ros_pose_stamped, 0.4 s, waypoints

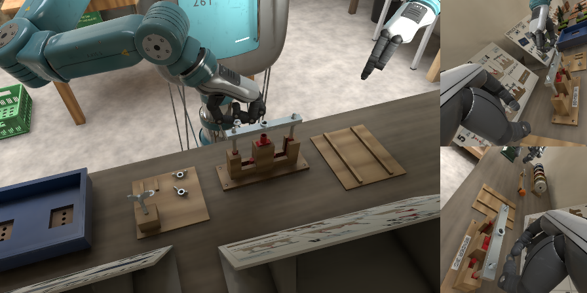R 440 -48 169, 0 0 -100, 27 96 0, 3, tips 18 33 107, 19 58 108, 6 45 64. L 402 235 207, 1 -37 -93, -66 69 -28, 11, tips 15 -29 124, 15 -65 125, 6 -44 74. Base. Camera 856 -161 565, -68 12 -72, 24 97 -6
right_pose: {position: {x: 0.4401, y: -0.0480, z: 0.1687}, orientation: {x: -0.134, y: -0.991, z: 0.002, w: 0.001}}
right_gripper: {position: 0.0034}
right_thumb: {thumb_x: 0.0180, thumb_y: 0.0331, thumb_z: 0.1065}
right_index: {index_x: 0.0186, index_y: 0.0584, index_z: 0.1076}
right_middle: {middle_x: 0.0064, middle_y: 0.0447, middle_z: 0.0641}
left_pose: {position: {x: 0.4023, y: 0.2351, z: 0.2068}, orientation: {x: 0.350, y: -0.918, z: 0.178, w: 0.061}}
left_gripper: {position: 0.0108}
left_thumb: {thumb_x: 0.0154, thumb_y: -0.0287, thumb_z: 0.1240}
left_index: {index_x: 0.0154, index_y: -0.0653, index_z: 0.1251}
left_middle: {middle_x: 0.0064, middle_y: -0.0437, middle_z: 0.0738}
base: {forward: 0.0000, left: 0.0000, turn_left: 0.000}

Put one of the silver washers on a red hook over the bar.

right_pose: {position: {x: 0.4286, y: 0.0563, z: 0.1689}, orientation: {x: -0.134, y: -0.991, z: -0.003, w: 0.000}}
right_gripper: {position: 0.0001}
right_thumb: {thumb_x: 0.0187, thumb_y: 0.0371, thumb_z: 0.1046}
right_index: {index_x: 0.0193, index_y: 0.0545, index_z: 0.1056}
right_middle: {middle_x: 0.0064, middle_y: 0.0447, middle_z: 0.0640}
left_pose: {position: {x: 0.4024, y: 0.2349, z: 0.2070}, orientation: {x: 0.350, y: -0.918, z: 0.179, w: 0.061}}
left_gripper: {position: 0.0105}
left_thumb: {thumb_x: 0.0156, thumb_y: -0.0287, thumb_z: 0.1242}
left_index: {index_x: 0.0153, index_y: -0.0651, index_z: 0.1250}
left_middle: {middle_x: 0.0063, middle_y: -0.0439, middle_z: 0.0736}
